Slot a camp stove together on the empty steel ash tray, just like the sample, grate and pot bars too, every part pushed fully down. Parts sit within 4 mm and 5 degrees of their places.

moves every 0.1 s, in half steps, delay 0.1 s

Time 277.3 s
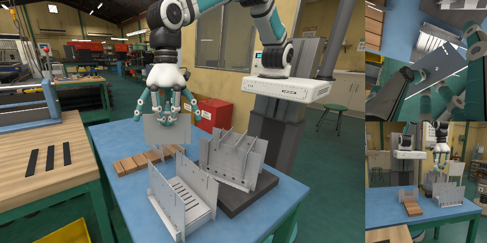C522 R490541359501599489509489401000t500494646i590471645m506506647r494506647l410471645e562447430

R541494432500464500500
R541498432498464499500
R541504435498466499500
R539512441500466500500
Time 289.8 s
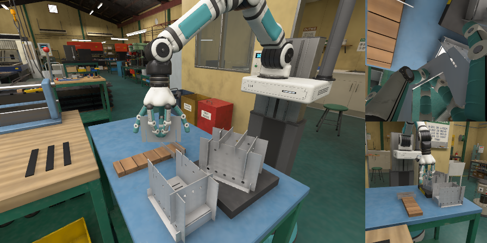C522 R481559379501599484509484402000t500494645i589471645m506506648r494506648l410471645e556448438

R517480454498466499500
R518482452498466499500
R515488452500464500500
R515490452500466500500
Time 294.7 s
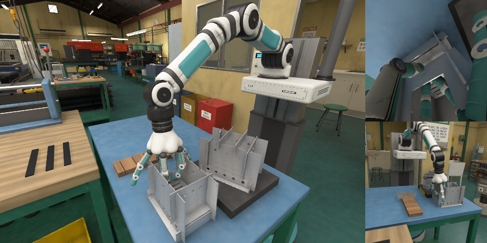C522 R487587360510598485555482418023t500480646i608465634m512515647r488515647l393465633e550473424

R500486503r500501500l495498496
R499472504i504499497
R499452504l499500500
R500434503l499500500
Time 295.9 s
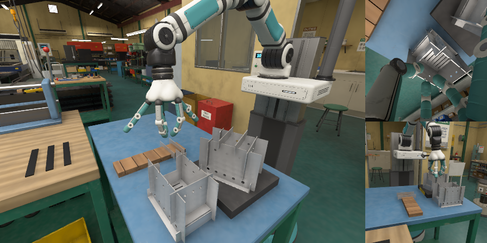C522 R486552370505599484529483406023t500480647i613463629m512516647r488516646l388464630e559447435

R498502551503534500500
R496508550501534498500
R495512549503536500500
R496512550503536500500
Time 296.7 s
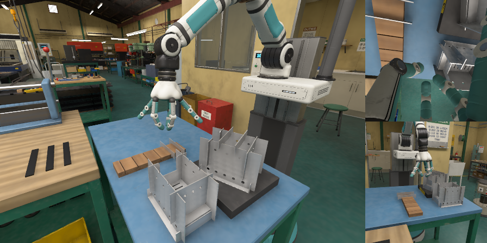C522 R484558391497599486476486404023t500480647i613463629m512516647r488516646l388464630e560440444

R497522548503536500500
R499522547503536500500
R499524547500536500500
R496526550500536500500
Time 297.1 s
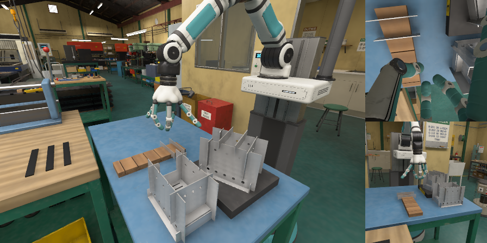C522 R484563401494599489450487414023t500480647i613463629m512516647r488516646l388464630e559439447

R495530549503536500500
R496532547503534500500
R497538546501534498500
R496548547501536498500
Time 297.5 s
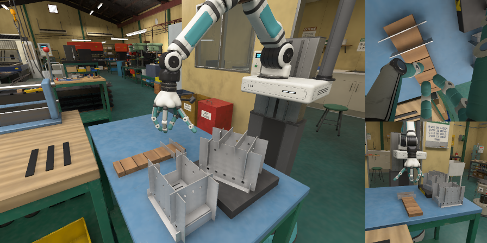C522 R482571411492599492429488430023t500480647i613463629m512516647r488516646l388464630e556441449

R496564541501530498500
R498576530500522500500
R500570518500514500500
R501550508
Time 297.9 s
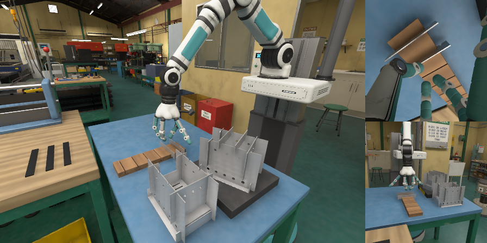C522 R481586418492599494418490444023t500480647i613463629m512516647r488516646l388464630e550448449

R502526504
R503510503
hold
hold
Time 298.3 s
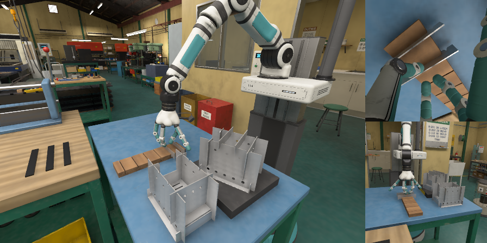C522 R481590418491599494418490444023t500480647i613463629m512516647r488516646l388464630e548450448

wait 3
R503498500
hold
hold
R502512501500502500500
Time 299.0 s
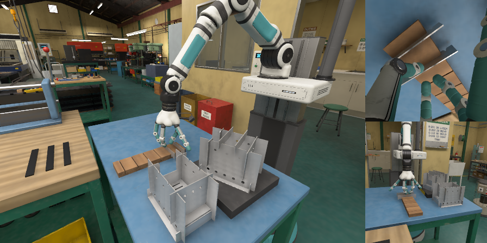C522 R482590418491599494418489444023t500480647i613463629m512516647r488516646l388464630e548450448

R500524500t500504500m497497500r502497500
R502528501t500505500m497496500r503496500
R502522501t500505500m497496500
R503512503t500505500m497496500r503496500
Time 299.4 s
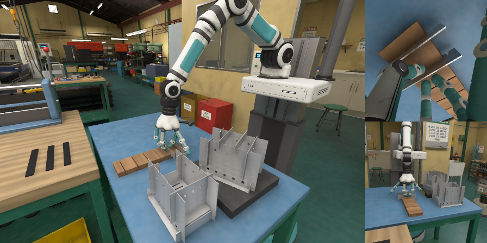C522 R482596418492599494417490445015t500485647i613463629m509513647r491513647l388464630e546454447

Rt500505500m497496500r503496500
Rt500504501m497495500r503496500
Rt500504501m497495500r503495500
Rt500504500m496495499r504495499
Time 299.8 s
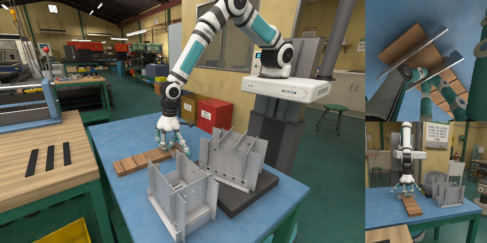C522 R482596418492599494417490445005t500491647i613463629m507509648r493509647l388464630e546454447

Rt500505500m495494501r505494501
Rt500503498m496496498r504496498
Rt500507495i498501502m495494494r505494494l501501501
Rt500512492i495502505m492492491r508492491l505502504
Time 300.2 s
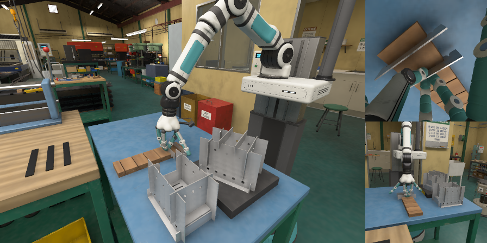C522 R482596418491599494417489445001t500492647i613464630m506507649r494507648l388464630e546454447

Rt500512492i493502506m492491491r508491491l507502506
R502496501i493502506m492490492l507502506
R502486501i494502505l504501503
R502472501t500511494i494502505m492490493l503501502
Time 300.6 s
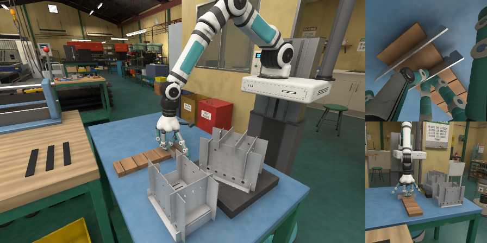C522 R482595418491599494417490445000t500494646i605466636m506507647r494507647l398467638e546454447

R502458501500492500500
R500446500500484500500l503501502
R501434496500476500500i498501501l504501502
R502426491500470500500
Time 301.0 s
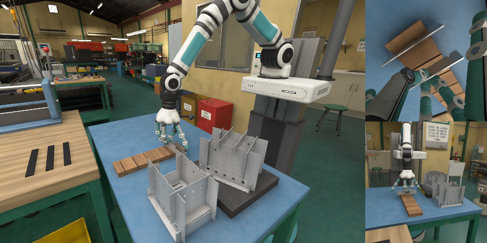C522 R482584417492599493424489436000t500494646i600468640m506507647r494507647l401468640e551447449

R505420483500466500500i499500501l503501502
R508416473500464500500i496501502l505502502
R510418464500464500500
R513422455500464500500
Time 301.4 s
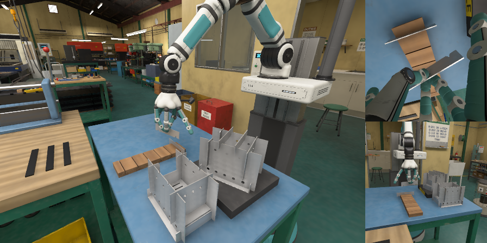C522 R483567412494599491443489418000t500494646i596469642m506507647r494507647l407470643e558439450

R513428445500464500500i496501502l504501502
R513436437500464500500t500511493i496501502
R514446430500464500500
R515456425498464499500i497501502m491490492r508491493
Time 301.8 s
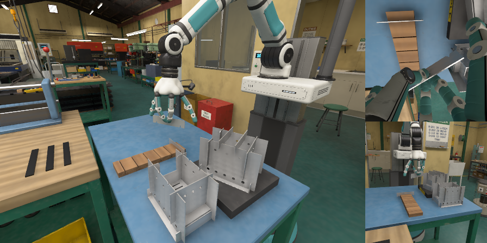C522 R486553398496599490468489406000t500494646i592470644m506507647r494507647l411471645e564436447

R516464424498464499500
R518472422500466500500
R519482421500466500500
R519490418498464499500i501500499
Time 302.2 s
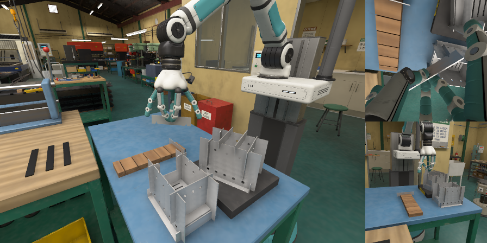C522 R490547380499599490494490401000t500494646i591470645m506507647r494507647l411471645e565438440

R520496417498464499500
R521500415500464500500
R521508415500464500500i498500500
R520518419497464500500
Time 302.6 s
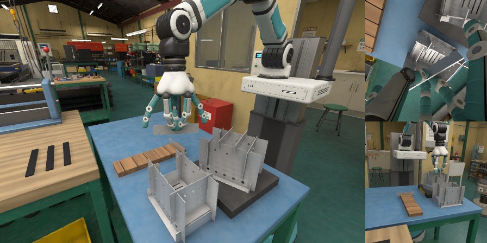C522 R495547361503600491522490403000t500494646i591470644m506507647r494507647l411471645e564446430

R518526425497464500500
R515532431499466502500
R514540448500470500500
R512544465498474499500
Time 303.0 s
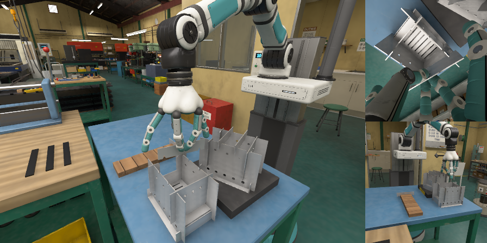C522 R499555345505600491546490412000t500494646i589471645m506507647r494507647l411471645e562458421

R507536480497482500500
R504526493499488502500
R502512501
hold
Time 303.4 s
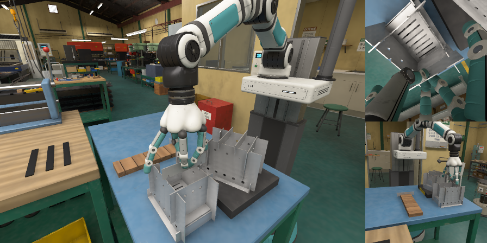C522 R500562342506599492555490417000t500494646i589471645m506507647r494507647l411471645e561463418

R500498503
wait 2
R499502504504500501500
R499508504506498502500
R500510503504498501500
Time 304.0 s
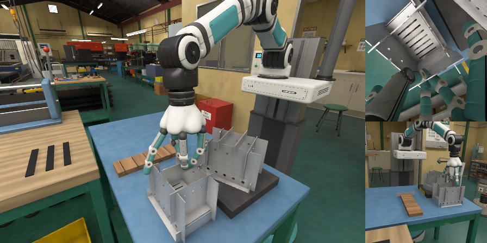C522 R499562342505600494555492417000t500494646i589471645m506507647r494507647l411471645e561464417

R500510503
R499512504
R499514504
R500514503
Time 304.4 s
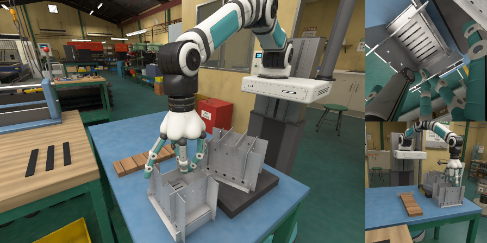C522 R499566342505600495556493417000t500494646i589471645m506507647r494507647l411471645e560467416

R502512504
R502510504
R500508503
R500504503
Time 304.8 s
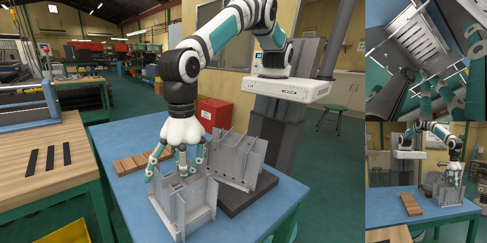C522 R499569342505600495556493417000t500494646i589471645m506507647r494507647l411471645e560468416

hold
hold
hold
hold
R500500506r508492494
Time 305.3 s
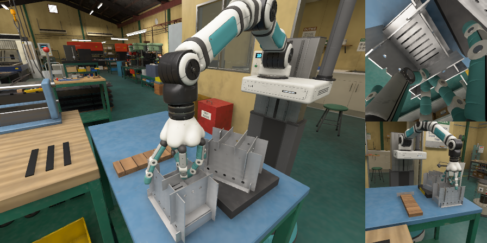C522 R499569342505600495556493417000t500494646i589471645m506507647r494507647l411471645e560468416

hold
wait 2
Rt500505497m496495497r504496497
R500502503t500499500m500499500r500499500
Rm500501500r500501500
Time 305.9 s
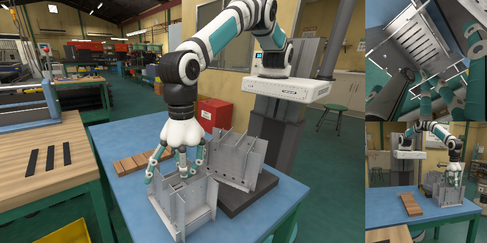C522 R499569342505600495556493417001t500494646i589471645m506508648r493508647l411471645e560468416

Rm500501500r500501500
Rt500500499m500501499r500501499
Rt500498500i502500499r500501499l498499499
Rt500494500i503499499m502503499r498503499l497499499
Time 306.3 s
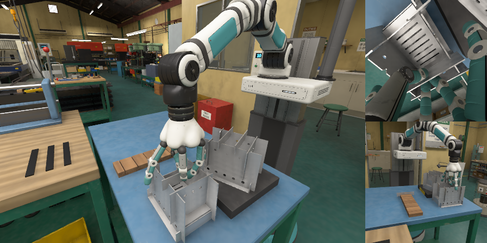C522 R499570343505600495556493417005t500492646i589471645m507509648r492510647l411471645e560468416

Rt500490500i513496493m504505499r496506499l488496493
Rt500489501i516495491m505507500r496507500l487496492
Ri515495490m504505500r497505500l484495489
Ri511497491m502503500l488496491
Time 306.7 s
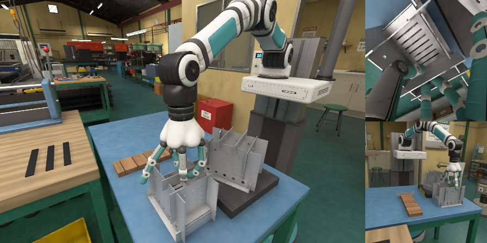C522 R499570343505600495556493417022t500481647i605466636m511515647r489515647l398467638e560468416

R500496503t500499500i507498494l491497493
R500484503i505498495l494498495
R502468504i503499497
R503446505
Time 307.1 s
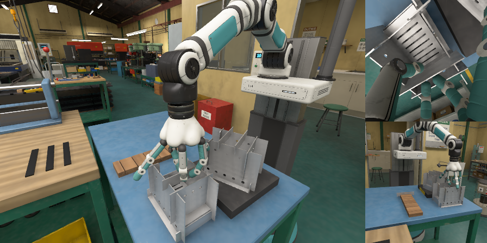C522 R499567343505600495556493417024t500480647i611464630m512516647r488516646l388464630e560466416

R502430510500504500500
R499430528500516500500
R496440550500528500500i501500500
R495456573500534500500
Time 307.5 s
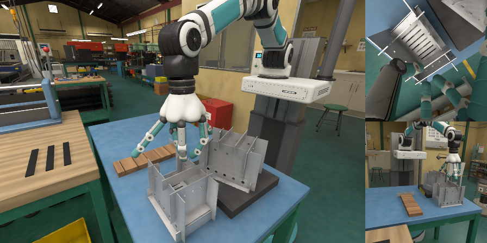C522 R499553348504600494546493411024t500480647i613463629m512516647r488516647l388463629e563455422

R493470587498536499500
R495484594498538499500
R495492594500538500500
R495498591500538500500
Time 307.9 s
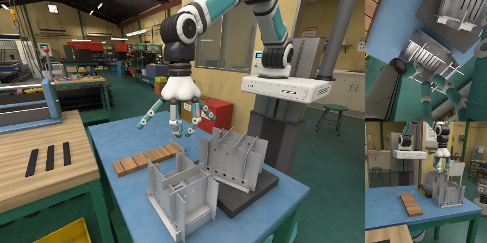C522 R497549367502600492519492402024t500480647i613463629m512516647r488516647l388463629e565442433

R493502590500536500500
R495504591500536500500
R493504593500536500500
R492506594500536500500
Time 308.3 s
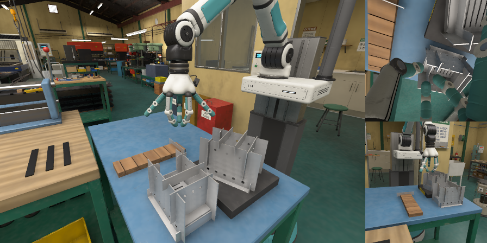C522 R495550387500600491491491401024t500480647i613463629m512516647r488516647l388463629e567435443

R493510595500538500500
R495518591500538500500
R496524587500536500500
R497530582500536500500
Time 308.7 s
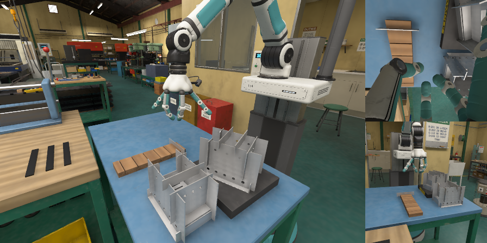C522 R493554406497600491463490407024t500480647i613463629m512516647r488516647l388463629e567431451

R498538578500538500500
R500550569502538501500
R498562560500536503500
R497574543499536502500
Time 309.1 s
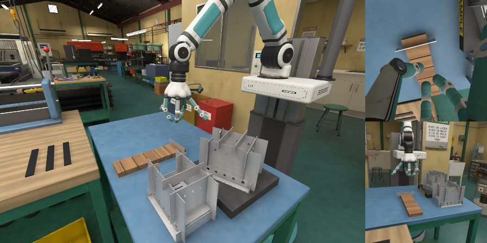C522 R492565421494599492439490422024t500480647i613463629m512516647r488516647l388463629e564432455

R495580527500536500500
R497580513502536501500
R499576507500532503500
R502564504500522503500
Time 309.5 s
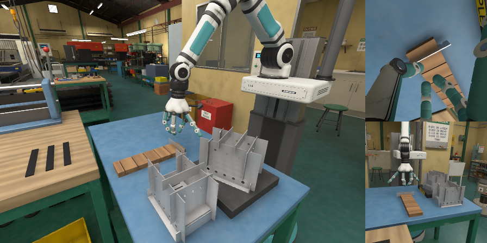C522 R491583425492599494420490441024t500480647i613463629m512516647r488516647l388463629e555441452

R503548503499512502500
R502526501
R502508501500500500500
hold
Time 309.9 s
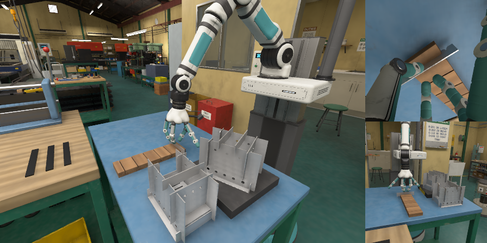C522 R491590425491599494417489445024t500480647i613463629m512516647r488516647l388463629e552445451

hold
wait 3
R500496500
hold
hold
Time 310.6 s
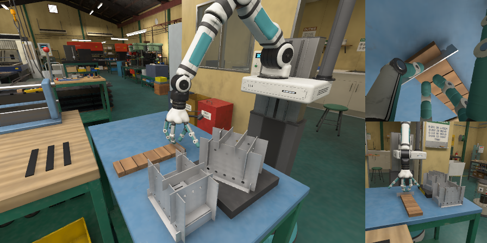C522 R491590425491599494417489445024t500480647i613463629m512516647r488516647l388463629e552445451

hold
R503512500t500503500m498497500r502498500
R504526501t500505500m497496500r503496500
R503528503t500505500m497496500
R500520503t500505500m497496500r503496500
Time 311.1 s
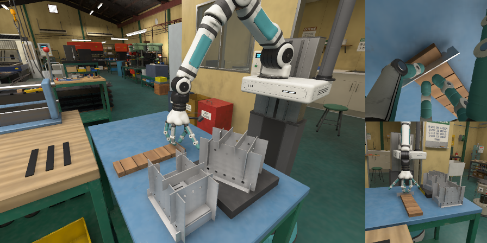C522 R492594425491599494417489445018t500483647i613463629m510514647r490514647l388463629e550447450

R500510503t500505500m497496500r503496500
Rt500505500m497496500r503496500
Rt500505500m496495500r503495500
Rt500505500m496495500r503495500
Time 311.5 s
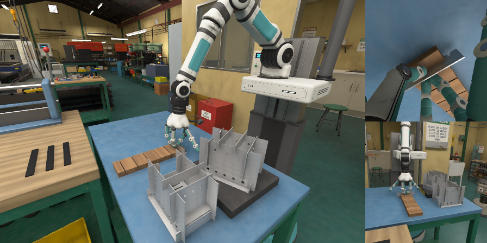C522 R492596425491599494417489445007t500490647i613463629m507509647r493510647l388463629e549448450

Rt500505500m495494501r504495500
Rt500501500r505494501
Rt500505497i499500501m496495496r505496496l501500501
Rt500510493i496501503m494493492r507493492l504501504
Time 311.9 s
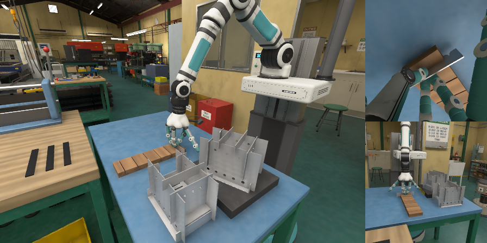C522 R492595425491599494417489445001t500491648i613463629m505506650r493506650l388463629e549448450

Rt500514491i493502506m491490490r508492490l506502505
Rt500512492r508491491l507502506
Rt500512493i494502505r509490492l506502505
Ri494502505l506502505
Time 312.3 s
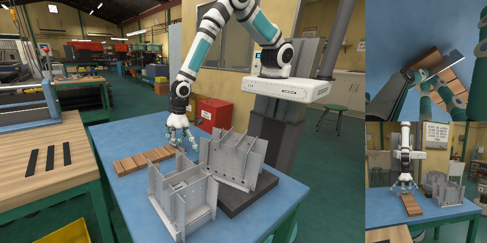C522 R492596425491599494417489445000t500494646i607465634m505506648r493507647l394465635e549448450

R502492501i494502505l506502505
R502480501i494502504
R501468496500504500500
R501458490500512500500
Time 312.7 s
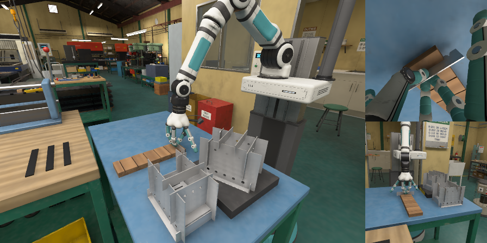C522 R492593425491599494417489445000t500494646i599468640m505506648r493507647l400467640e551446450

R500450479500520500500i497501502m492489492r510489492
R501446466500526500500i495502503
R501444456500530500500
R501442450500534500500
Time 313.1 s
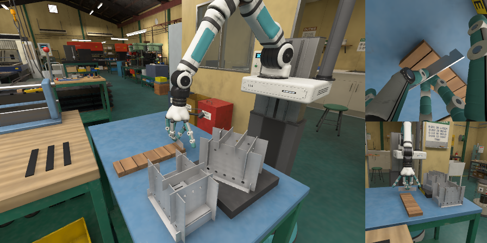C522 R492583419490599496409489460000t500494646i595469643m506506648r494507647l400467640e557441448

R502442446500536500500
R502446443500536500500
R500450442500536500500
R502454440500536500500
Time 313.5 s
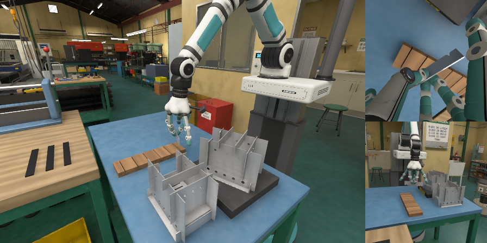C522 R492571407489599499402489485000t500494646i593470644m506506648r494507647l400467640e562438444

R502454440500536500500
R503452442500536500500
R502454440500536500500
R500456439499536502500
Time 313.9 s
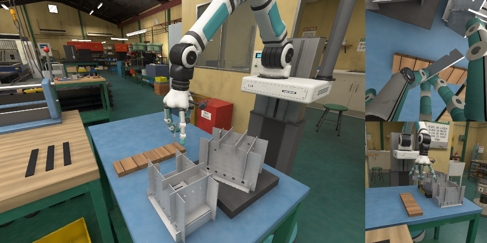C522 R493561393489599502401489513000t500494646i593470644m506506648r494507647l400467640e566438439

R502460438498536499500i498500500m492490493
R501464435498536499500
R501468432500536500500i498500501
R500470431500536500500i498501501
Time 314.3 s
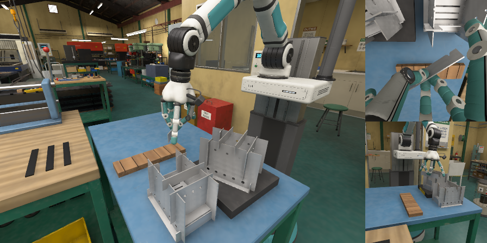C522 R493553378490599505409489540000t500494646i591470644m506506648r494507648l400467640e566441433

R501476429499534502500
R500486428499534502500
R500504433500536500500
R500526439498536499500
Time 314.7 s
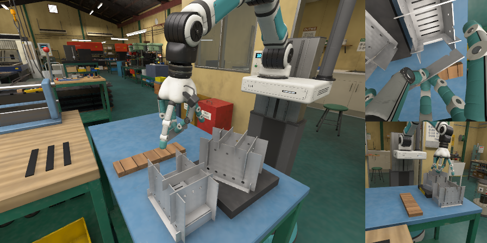C522 R493549362492599508423489563000t500494646i589471645m506506648r494507648l400467640e564451424

R501542453497532500500
R500548473499528502500
R499542489499522502500
R501530498499516502500
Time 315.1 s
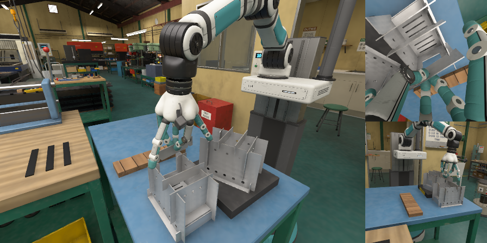C522 R493559353494599509440489579000t500494646i589471645m506506648r494507648l400467640e562462418

R502516501500510500500
Rr511490491
R500500503
hold
